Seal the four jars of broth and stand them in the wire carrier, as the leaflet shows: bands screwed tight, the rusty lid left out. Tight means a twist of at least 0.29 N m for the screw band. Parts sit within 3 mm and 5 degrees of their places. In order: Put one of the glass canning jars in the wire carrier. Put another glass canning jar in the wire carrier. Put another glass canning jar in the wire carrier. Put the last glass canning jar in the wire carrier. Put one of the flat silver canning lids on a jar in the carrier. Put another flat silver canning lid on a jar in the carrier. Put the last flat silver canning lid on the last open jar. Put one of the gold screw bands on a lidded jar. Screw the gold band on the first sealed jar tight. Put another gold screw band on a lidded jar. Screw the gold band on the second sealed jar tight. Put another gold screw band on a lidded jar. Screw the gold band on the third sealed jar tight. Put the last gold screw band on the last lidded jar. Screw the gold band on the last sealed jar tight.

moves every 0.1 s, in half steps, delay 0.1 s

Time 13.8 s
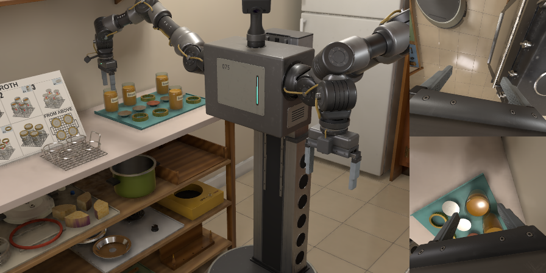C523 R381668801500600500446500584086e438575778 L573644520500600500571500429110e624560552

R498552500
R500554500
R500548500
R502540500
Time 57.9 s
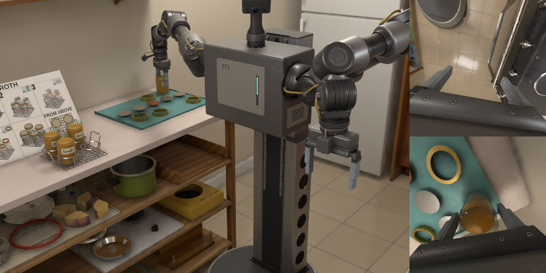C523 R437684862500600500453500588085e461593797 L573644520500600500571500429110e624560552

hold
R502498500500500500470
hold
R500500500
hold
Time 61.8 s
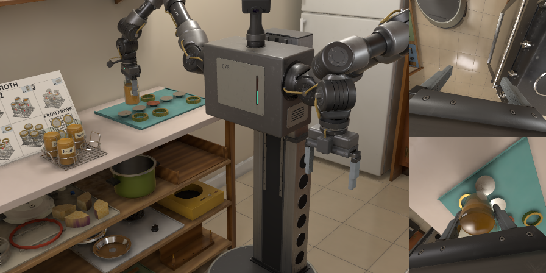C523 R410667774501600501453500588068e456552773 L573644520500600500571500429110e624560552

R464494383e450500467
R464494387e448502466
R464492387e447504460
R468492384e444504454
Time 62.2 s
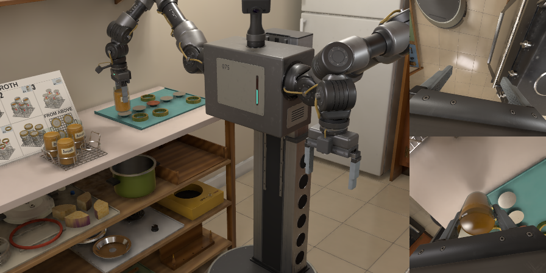C523 R403666751501600501453500588068e446552766 L572644520500600500571500429110e624560552

R468494384e442504449
R466492383e441504441
R466494384e444504434
R466492384e446502425
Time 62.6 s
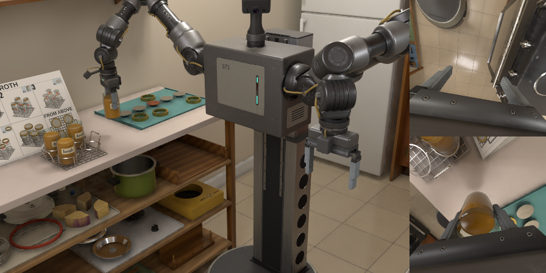C523 R396666728501600501453500588068e434553756 L573644520500600500571500429110e624560552

R466492384
R467492388e451516432
R468494396e457518437
R475494419
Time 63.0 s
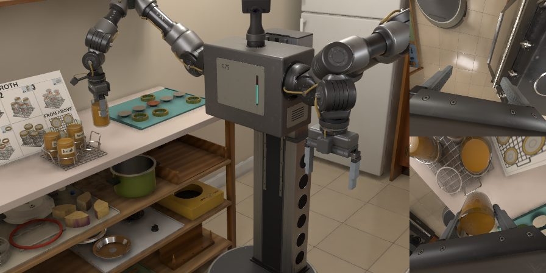C523 R390665705501600501453500588068e423555740 L573644520500600500571500429110e624560552

R484494442e480508461
R492496471
R498496490
hold
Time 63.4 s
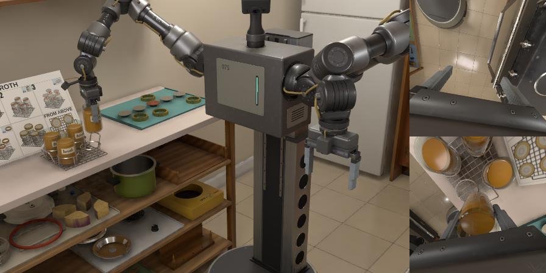C523 R386665692501600500453500588068e418557732 L572644520500600500571500429110e624560552

hold
hold
R495508487
R490518471
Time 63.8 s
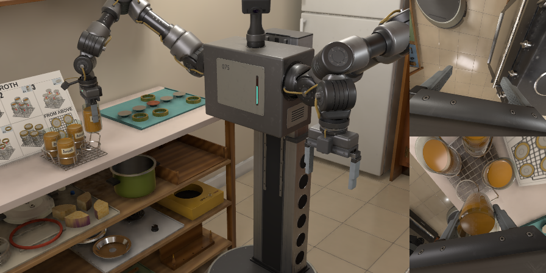C523 R386664692500600500453500588068e418557732 L572644520500600500571500429110e624560552

R485534458e465534468
R482544455e461544469
R489554466
R494554481
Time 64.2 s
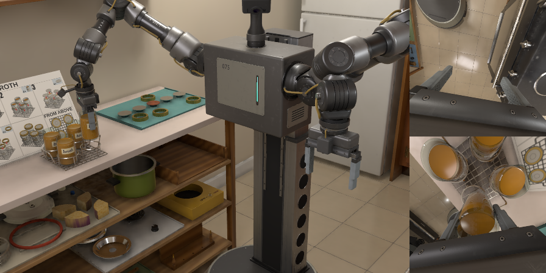C523 R383671685501600500453500588068e412563726 L573644520500600500571500429110e624560552

R499548494
R500542498
R498534500
R498524500
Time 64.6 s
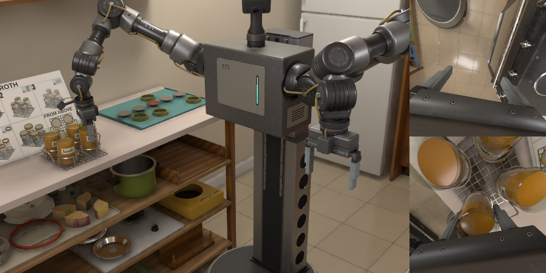C523 R382681683501600500453500588068e407569722 L573644520500600500571500429110e624560552

hold
hold
R498498498
hold
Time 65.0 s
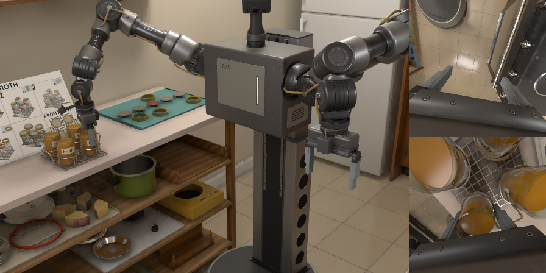C523 R382685683501600500453500588068e406572721 L573644520500600500571500429110e624560552

hold
R498500498498500502514
R498500498498500502512
hold
hold
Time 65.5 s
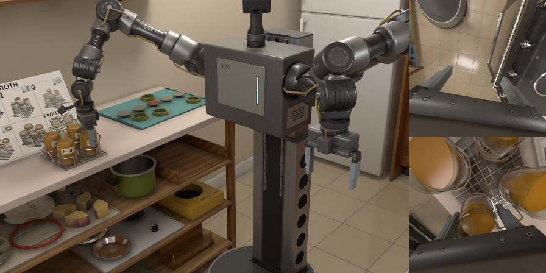C523 R382685682500600500453500588081e406572722 L573644520500600500571500429110e624560552

hold
R502498502
R502488502
R502470502
R500448500
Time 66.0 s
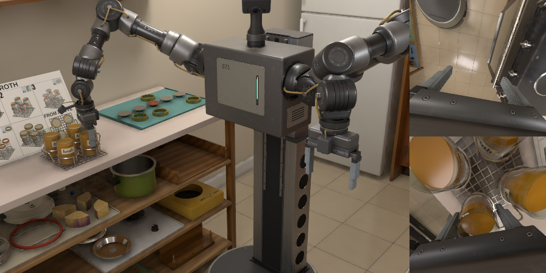C523 R382684683500600500453500588080e407571722 L573644520500600500571500429110e624560552

R500424500
R504422509
R507440525
R511462553502502498500
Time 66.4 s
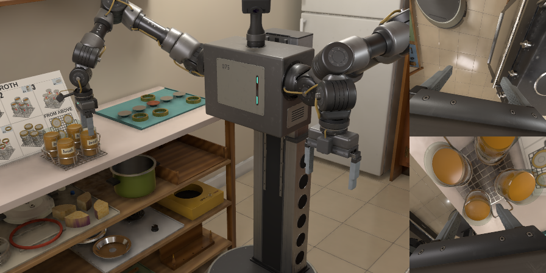C523 R382671683499600499453500588080e412563726 L573644520500600500571500429110e624560552

R513480583
R515492605500504500500
R519504614500506500500
R522514616500506500500
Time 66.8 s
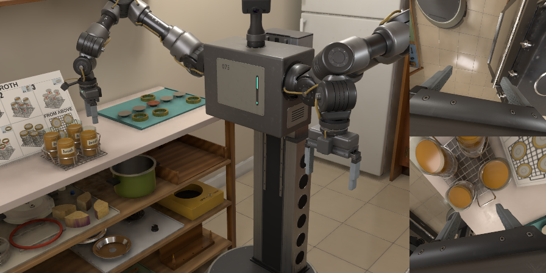C523 R385666697500600500454500589080e417561740 L572644519500600500571500429110e624560552

R521520614502506500500
R521524614502506500500
R521526614502508500500e545514570
R519528614502508500500e547508560
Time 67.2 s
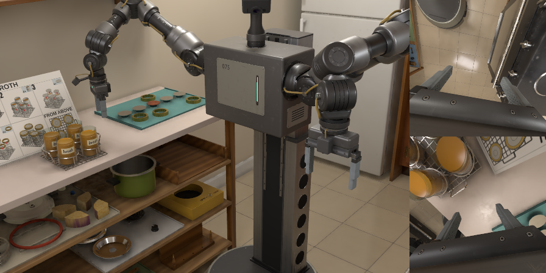C523 R389669720500600499458501591080e425566759 L573644520500600500571500429110e624560552

R519528614502508500500e545504550
R519530612502506500500e544502546
R519530611500506500500e541500539
R519532612500506500500
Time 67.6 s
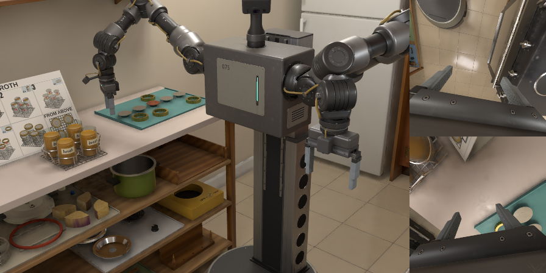C523 R393675743500600500463501593080e435567770 L573644520500600500571500429110e624560552

R521530612502508502500
R520530608502506502500
R519530604502506500500
R517526591500504500500
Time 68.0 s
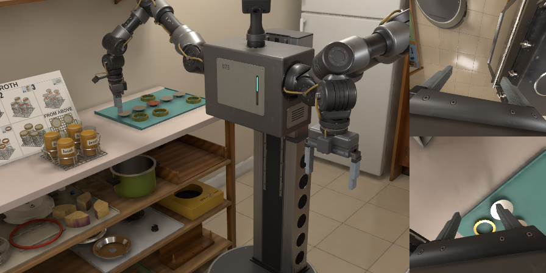C523 R397682765500600500467500594080e441568777 L573644520500600500571500429110e624560552

R512520567
R508510539
hold
hold
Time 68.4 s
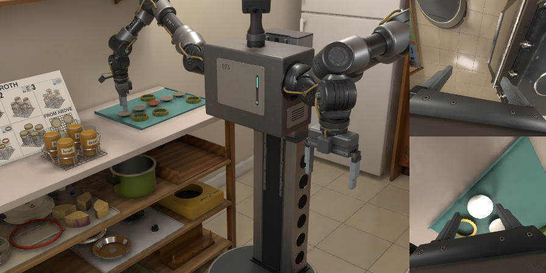C523 R400686779500600499469501595080e444570780 L573644520500600500571500429110e624560552

hold
hold
hold
hold
R500502500
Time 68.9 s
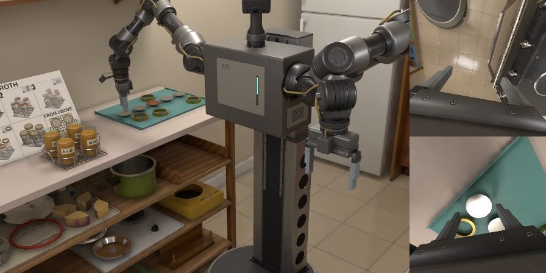C523 R400686780500600500469500595080e444570780 L573644520500600500571500429110e624560552

hold
hold
R498500500
hold
hold
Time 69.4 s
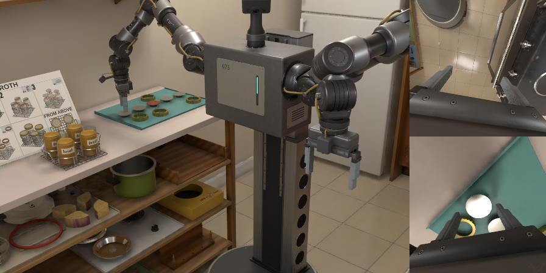C523 R400686780500600500469500595080e444570780 L573644520500600500571500429110e624560552

R500512500
R498524502
R498532502
R498528502
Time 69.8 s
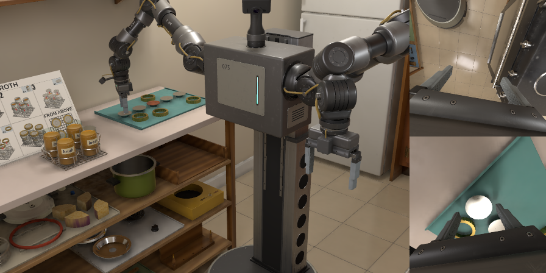C523 R400688780500600500469500595080e443572780 L573644520500600500571500429110e624560552

hold
hold
hold
R500500500500502500483
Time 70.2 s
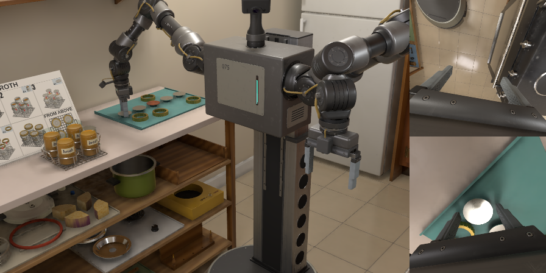C523 R399692780500600500469500595080e441574780 L573644520500600500571500429110e624560552

hold
R500502500500500500500
hold
hold
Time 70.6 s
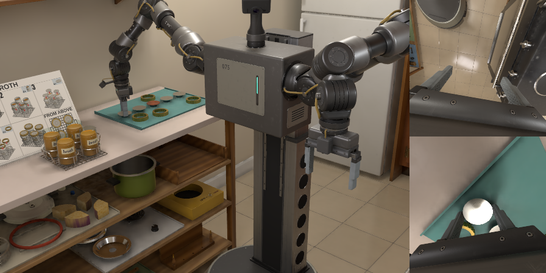C523 R399692780500600500469500595064e441574781 L573644520500600500571500429110e624560552

hold
R500492502
R500480502
R500466502
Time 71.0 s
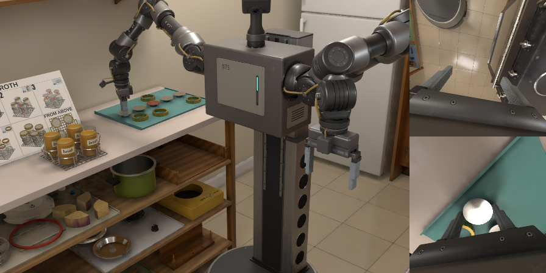C523 R400691780500600500469500595064e442574780 L573644520500600500571500429110e624560552

R502454500
R500450498
R500456498
R500474500
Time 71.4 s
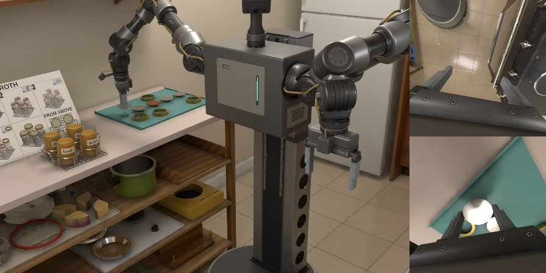C523 R400682780500600500469500595064e445568779 L573644520500600500571500429110e624560552

R500490502
R500498502
hold
hold
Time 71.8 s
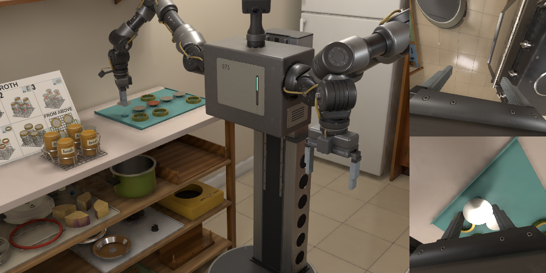C523 R400680781500600500469500595064e446566778 L573644520500600500571500429110e624560552

R490496484
R481492465
R468486441
R458482423
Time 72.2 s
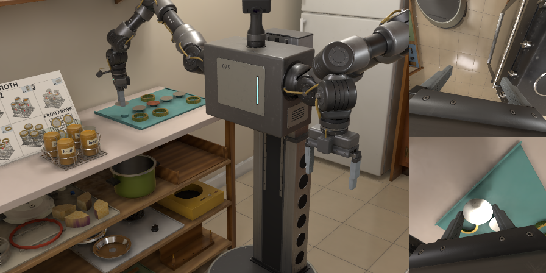C523 R397679776500600500469500595064e445566778 L573644520500600500571500429110e624560552

R449480408
R445478403
R445478403
R447476401
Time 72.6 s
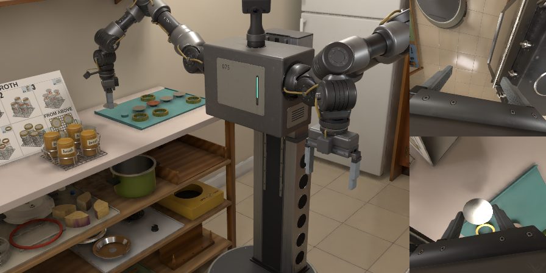C523 R387675758500600500469500595064e437566772 L573644520500600500571500429110e624560552

R447478401
R445478401
R447478403
R447476403
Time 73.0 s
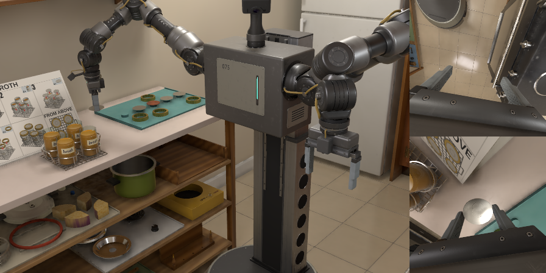C523 R376670739500600500469500595064e427568763 L573644520500600500571500429110e624560552

R447478403
R449480400
R449480400
R451480400
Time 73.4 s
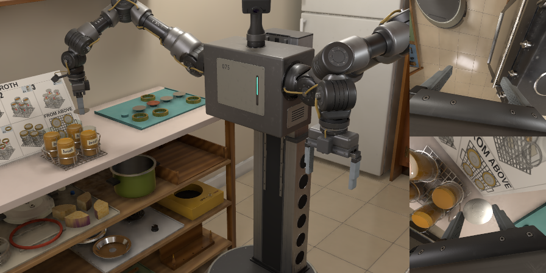C523 R366666719500600500469500595064e417567748 L573644520500600500571500429110e624560552

R451482402
R457484409
R465486430
R478490453
